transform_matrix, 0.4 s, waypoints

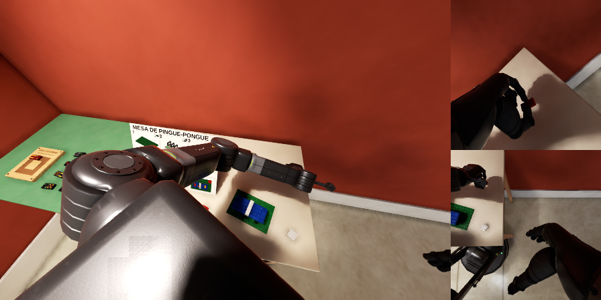R 333 -330 309, -57 29 -77, 81 8 -58, 96, tips 15 -12 123, 21 106 124, 4 106 125, -13 107 122, -28 104 102. L 520 15 48, 4 1 -100, -94 -35 -4, 4, tips 18 -33 107, 19 -59 108, 6 -45 62, -10 -42 56, -22 -42 51. Base. Head 40 52. Camera 50 45 721, 47 40 -79, 64 -77 0
right matrix: 0.111 0.814 -0.570 0.333 0.953 0.077 0.295 -0.330 0.284 -0.575 -0.767 0.309; gripper: 0.096; thumb: 0.015 -0.012 0.123; index: 0.021 0.106 0.124; middle: 0.004 0.106 0.125; ring: -0.013 0.107 0.122; little: -0.028 0.104 0.102
left matrix: 0.351 -0.936 0.036 0.520 -0.937 -0.350 0.012 0.015 0.001 -0.038 -0.999 0.048; gripper: 0.004; thumb: 0.018 -0.033 0.107; index: 0.019 -0.059 0.108; middle: 0.006 -0.045 0.062; ring: -0.010 -0.042 0.056; little: -0.022 -0.042 0.051
base: 0.000 0.000 0.000
head: 0.697 0.908

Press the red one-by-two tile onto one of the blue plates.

right matrix: 0.110 0.815 -0.569 0.333 0.953 0.077 0.294 -0.330 0.284 -0.575 -0.767 0.309
left matrix: 0.120 -0.992 0.041 0.480 -0.993 -0.120 0.004 0.034 0.001 -0.041 -0.999 0.095; gripper: 0.000; thumb: 0.019 -0.041 0.102; index: 0.019 -0.051 0.105; ring: -0.011 -0.042 0.056; little: -0.021 -0.041 0.052
